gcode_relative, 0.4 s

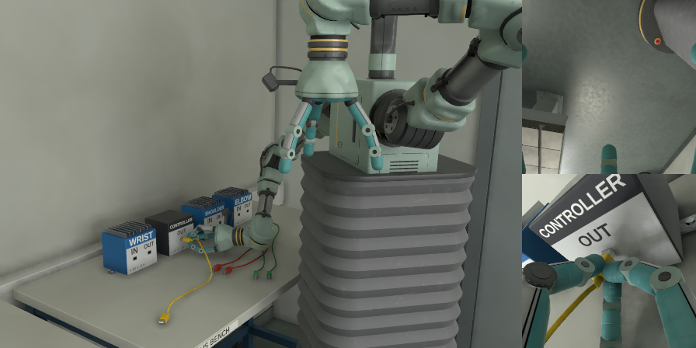R 466 -445 48, 92 -38 -12, -25 -31 -92, 3, tips 0 -13 145, 2 1 141, -9 9 145. L 298 414 484, 0 0 -100, 0 -100 0, 142, tips 0 82 147, 71 -41 147, -71 -41 147. Base. Camera 537 1131 627, -19 -96 -22, -98 19 1

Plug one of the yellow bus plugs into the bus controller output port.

T1 G91 G1 X1.7 Y-1.7 Z0.0 A0.0 B0.2 C-0.4 S13.6
T1 M100 (thumb) 0.0 3.1 -3.0
T1 M100 (index) -3.6 -1.5 -4.0
T1 M100 (middle) 3.6 -2.5 -5.1
T2 G91 G1 X0.3 Y-0.1 Z0.0
